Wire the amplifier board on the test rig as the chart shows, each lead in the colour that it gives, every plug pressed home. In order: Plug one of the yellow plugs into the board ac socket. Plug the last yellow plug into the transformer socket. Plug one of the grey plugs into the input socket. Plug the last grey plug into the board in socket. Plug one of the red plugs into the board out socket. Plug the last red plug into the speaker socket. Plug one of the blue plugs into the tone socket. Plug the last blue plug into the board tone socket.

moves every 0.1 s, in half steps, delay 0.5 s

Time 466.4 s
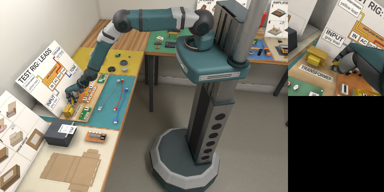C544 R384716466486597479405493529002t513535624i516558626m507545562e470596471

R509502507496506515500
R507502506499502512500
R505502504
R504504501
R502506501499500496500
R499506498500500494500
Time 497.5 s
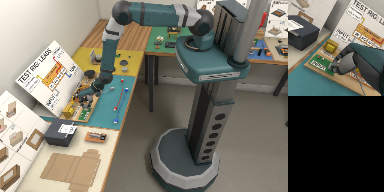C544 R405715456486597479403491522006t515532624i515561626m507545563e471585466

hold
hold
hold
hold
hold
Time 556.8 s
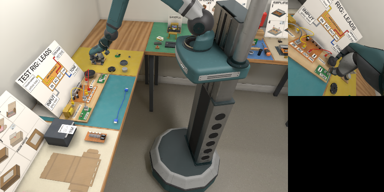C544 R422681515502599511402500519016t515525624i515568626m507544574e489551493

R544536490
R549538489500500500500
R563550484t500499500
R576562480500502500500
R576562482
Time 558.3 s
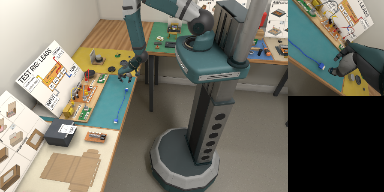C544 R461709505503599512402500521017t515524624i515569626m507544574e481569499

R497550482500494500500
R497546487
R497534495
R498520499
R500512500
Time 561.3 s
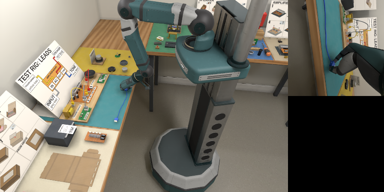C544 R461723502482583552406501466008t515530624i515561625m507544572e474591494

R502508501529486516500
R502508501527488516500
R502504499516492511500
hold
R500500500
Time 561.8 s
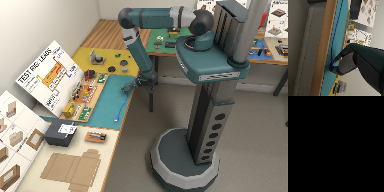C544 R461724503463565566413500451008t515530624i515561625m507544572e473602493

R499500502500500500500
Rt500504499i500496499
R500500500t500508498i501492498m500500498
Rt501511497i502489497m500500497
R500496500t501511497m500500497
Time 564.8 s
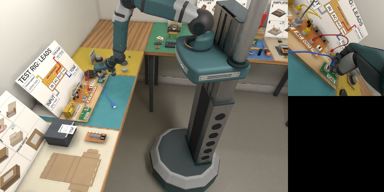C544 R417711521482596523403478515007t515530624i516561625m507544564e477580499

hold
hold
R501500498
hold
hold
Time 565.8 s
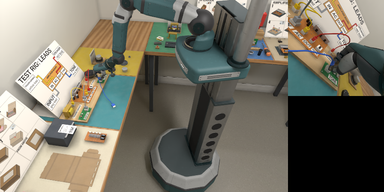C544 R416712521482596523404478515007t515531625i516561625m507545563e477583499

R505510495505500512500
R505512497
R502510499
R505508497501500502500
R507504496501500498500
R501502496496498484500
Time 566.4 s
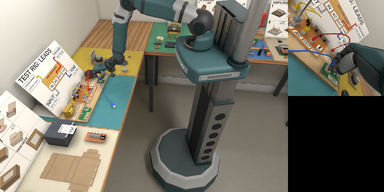C544 R416712521480595523404476515007t515531625i516561625m507545563e477583499

R492502500491498473500
R493502502490500476500
R496502505494502486500t503510497
R498502506498500493500
R500502508499500496500
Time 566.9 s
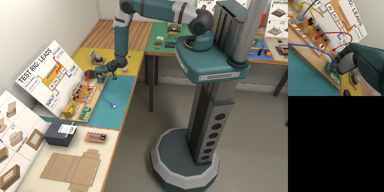C544 R417715520477594525405473514007t515531625i516561626m507545563e476586499

R499500510499502496500
R499500510
R501500511499502498500
R503502513499502498500
R503502513499502498500
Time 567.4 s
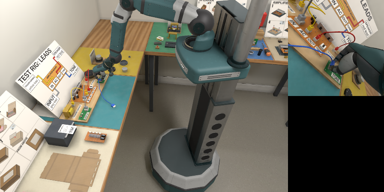C544 R416715520492598519402489515007t515531625i516561626m507545563e477583499

R501502513499502498500
R500504506
R499506504
hold
Rt499509497i501490497
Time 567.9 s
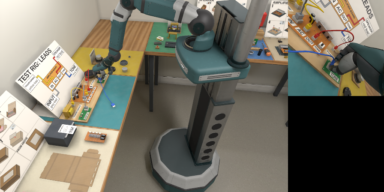C544 R417714522495598518402492516007t517531624i516561626m507545563e477582500

hold
hold
hold
hold
R500502500t500506499i501494499
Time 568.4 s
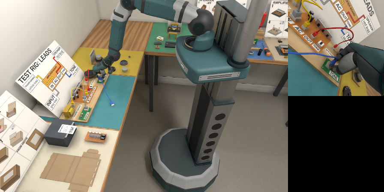C544 R417715523497598518402494517004t517533624i516559625m507545563e477582501

R501502498t500501500i500499500
Rt500498500i500501500
Rt500496500i500503499
R499498496498500493500
R498492493495498488500
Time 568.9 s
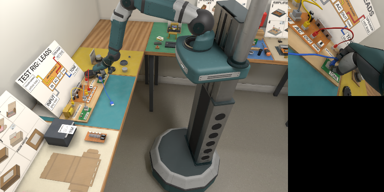C544 R417715523497598518402494517007t516531624i515560626m507545563e477582501

R497492495496498491500t501501500
Rt499506500i500496500m499498512
hold
R500502500t499505500i500496500
R500504500t500504499i501496499
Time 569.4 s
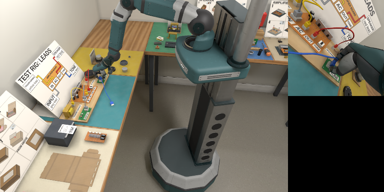C544 R417715523499599517402496517012t516527624i515564625m507545563e477582500

R501506502t501513496i502488496m500501498
R501510504498502499500t502521492i503480492m500500497
R501514504t502523491i503478491m500500497
R501518502i504478491m500500497
R501524502m500500497
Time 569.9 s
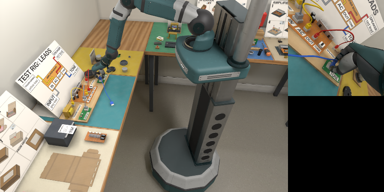C544 R417714522503599515401500516007t515530625i515563626m506543574e478581500

R501528502m500500497
R502528501m500500497
R502524499
R502522499t503523492m500500497
R502514501
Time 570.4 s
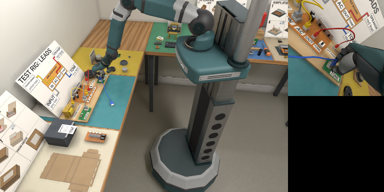C544 R417715522503599515401500517005t515532624i515561625m506544571e477582500

R502506501m500500497
hold
hold
R502506499t502518495i503484495m500501499
R502502499t501506499i501494499m500501500
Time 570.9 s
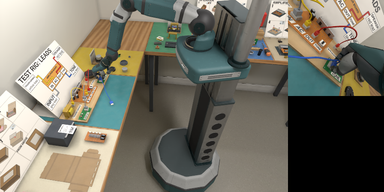C544 R416717523502599515402499517005t514532624i516560625m506544567e477584500

R502490499t500499500i500501500m500500501
R502474501t500496500i500502500
R503444505500500500500t500495499i500504499
R513420506t500494500i499505500m500498503
R539420494502498501500i499505500m500498504
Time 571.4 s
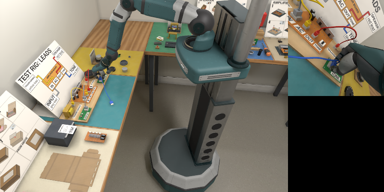C544 R416717523503599515402500517006t515532624i516561625m506544564e477584500

R564436479504494499500t501498501m500500507
R567462467504492499500
R556486462504490499500
R548502464504490499500m500500502
R545506459504488499500m500500502
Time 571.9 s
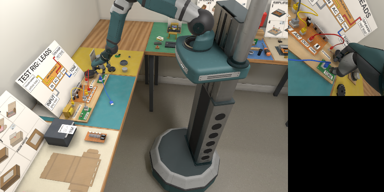C544 R418704523503599515402500517014t514526624i515567625m506543566e480573500

R543510437509480498500m500500502
R533512418513470499500
R519514412513466499500
R505516414513464499500
R501520415514464502500
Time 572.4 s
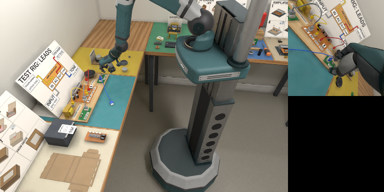C544 R434697514501598520400499509016t515524625i515569625m506543572e484560497

R501522415512464503500
R499532416510470503500
R496540424506476502500
R497534445502484501500
R499522466500492500500
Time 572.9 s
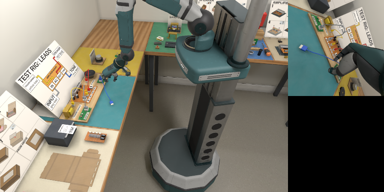C544 R439700494494595531402500481016t515524625i515569625m506543574e481561486

R499510483500496500500
hold
hold
hold
R504514493
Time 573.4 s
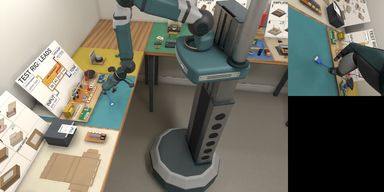C544 R438708477485593535409500460016t515524625i515569625m506543574e475570474

R506530487498498499500
R506542485
R504548485500496500500
R505544489
R502534494
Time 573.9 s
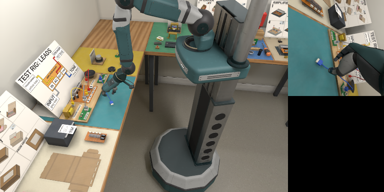C544 R438709475485593534409500458016t515524625i515569625m506543574e475571473

R501522498
R500512500
R500506500
hold
hold
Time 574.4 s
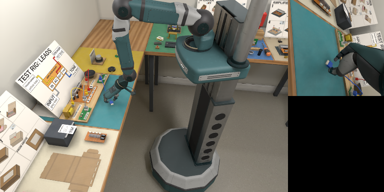C544 R440721472484593534410501456016t515524625i515569625m506543574e472581470

Rt500506500i500496500
hold
Rt500506500i500496500
Rt500505500i501496500
Rt500505500i501496500
Rt500500499i500498500
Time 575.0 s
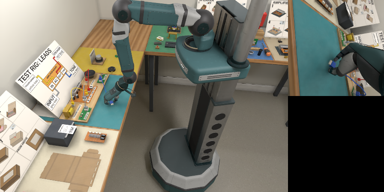C544 R440723472484593533410500456016t515524625i515569625m506543574e471584470

R500500500498502499500t500502499m500500499
R496496505494508498500
R493490510491514495500t500503499i500498499m500500498
R492488512489516495500
R492490512489518495500
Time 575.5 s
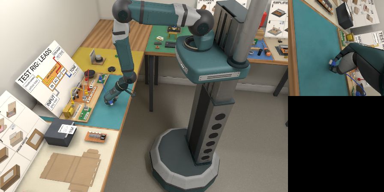C544 R440723472484593533410500456007t515532625i516564626m506543574e471584470

R491494518488518497500m500500499
R489496524488520497500
R491498526488520497500
R489500524488520497500
R490502520490520499500
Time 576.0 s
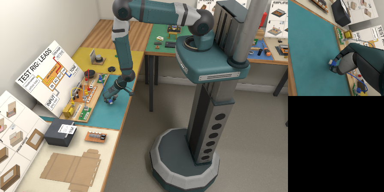C544 R439722474489595529407500464007t515532624i515564625m507543572e472582472

R494504515490518499500
R496504513490518499500
R494504513488520499500
R495506509484524500500
R498508506481528501500
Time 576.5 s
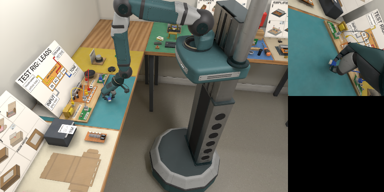C544 R436721479497598520402500482007t515532624i515564625m507543571e472580476

R499504504479530500500
R499502502479530502500
R501500502478530504500
R501500502479532507500
R501500502479530507500
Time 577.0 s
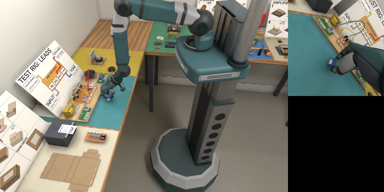C544 R435722481500600508400500501007t515532624i515564625m507543571e472582480

R503502503479530507500
R503502503479530509500
R503502503478530511500
R502502501480528513500
R502502501479526515500
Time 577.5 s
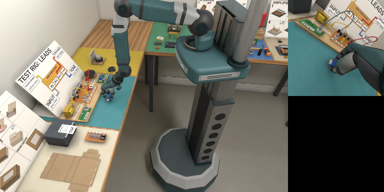C544 R435723481497599489404500529007t515532624i515564625m507543571e472583481

R504504501479526515500
R504502501479526517500
R504502501480524519500
R504504501480522519500
R504506501479522521500
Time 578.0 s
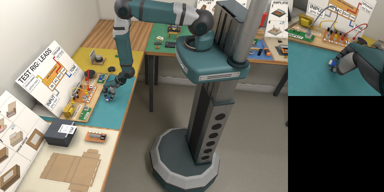C544 R435723481483594472416500553007t515532624i515564625m507543571e472586483

R504506501479520523500
R504506501480518526500
R504506501480516526500
R502506501480516528500
R502506501480514528500i500498500
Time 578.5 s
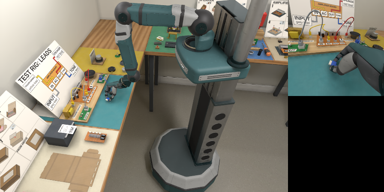C544 R435723481461583461430500571007t515532624i515564625m507543571e471593484

R502506501482512528500t500501500
R502506501484510529500
R502504501491506518500
R502502501496502507500
R500500500t500502500
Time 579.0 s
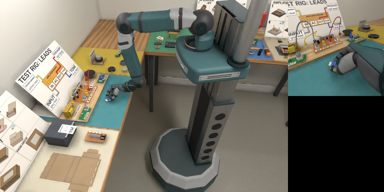C544 R435724480437564456443500582006t515533624i515563625m507543571e471606484

hold
Rt500504499i500497499
Rt500508498i501493498m500500499
Rt501511497i502490497m500500497
R500496500
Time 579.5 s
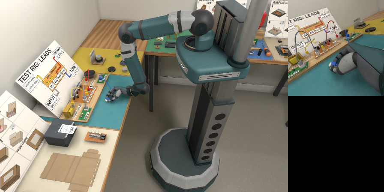C544 R435724480424545454448500586006t515532624i515563625m507543571e473617483

R499488502m500500497
R496470505507498496500i501490497m500500497
R495456511517496492500m500500497
R489454524524494490500
R481460536529494485500m500500497
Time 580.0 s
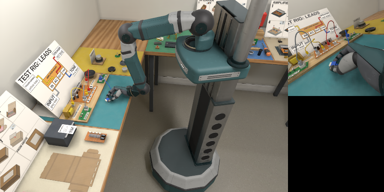C544 R435724480424545454448500586005t515533624i515563625m507543570e473617483

R480466542532494484500
R479470544532492484500
R479470544532492482500m500501499
R477468544532490482500
R476470541532488482500
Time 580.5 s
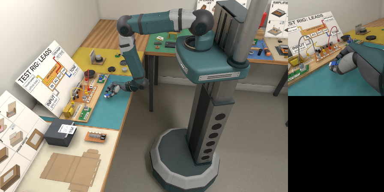C544 R434717483427554458446493584005t515533624i515563625m507543566e472606485

R471476537530486481500
R466480532530486481500
R465482530528484483500
R460484524528482483500
R455486519528480483500
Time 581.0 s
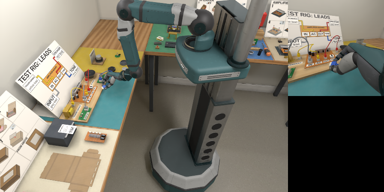C544 R428709495440575472438479576006t515533624i515563625m507544563e473590492

R453488512526478482500
R452490507525478484500
R453492505525478484500
R453494505523476484500
R456500502523476484500
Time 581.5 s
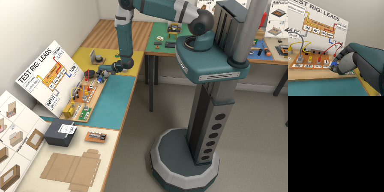C544 R420704504456589487424472559006t515533624i515563625m507544563e476579494

R463510498523476486500
R483530493517482490500
R499544487512486495500
R503538490505492497500
R497522495
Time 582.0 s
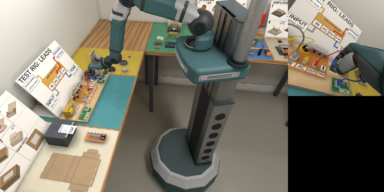C544 R408703507472596501410473535006t515533624i515563625m507544563e476576492

R497508497500500500500
hold
R500500500
hold
hold
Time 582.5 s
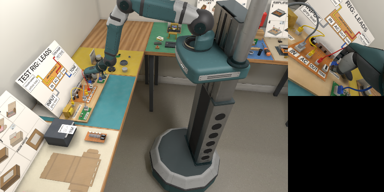C544 R404710506479597511404478517006t515533624i515563625m507544563e474583491

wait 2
R506510502500502508500
R510518503498506514500
R508518502499504512500
R504514501
R506508502
R510504503499500498500
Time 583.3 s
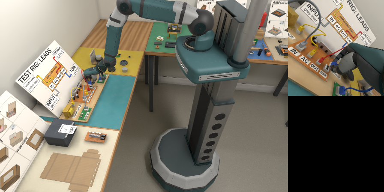C544 R403711506479597511404478517006t515533624i515563625m507544563e474584491

R503502505496500484500
R493502504493500473500
R491502502492500475500
R494504498496500484500
R497504497498498491500
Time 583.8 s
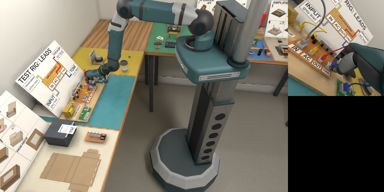C544 R405715506472595511406471519006t515533624i515563625m507544563e473589491

R497504495500498494500
R498502493499498496500
R498502493499500496500
R498502493499500496500
R496504493
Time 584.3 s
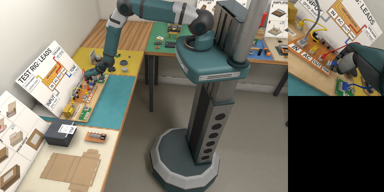C544 R405715507488599507403487521005t516534624i515564625m507544563e474586491

R497506495499500498500
hold
R501506498500500500500
hold
hold
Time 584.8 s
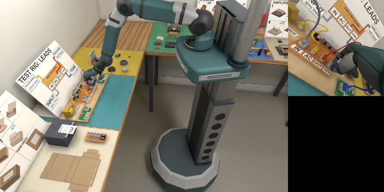C544 R404715506493600506402492520005t515534624i515564625m507544563e474586491

hold
Rt502508498i502491498m500500501
R498504499t501503499i501495499m500501504
Rt501496500i500501500m499499510
Rt501494500i500502500m499500507
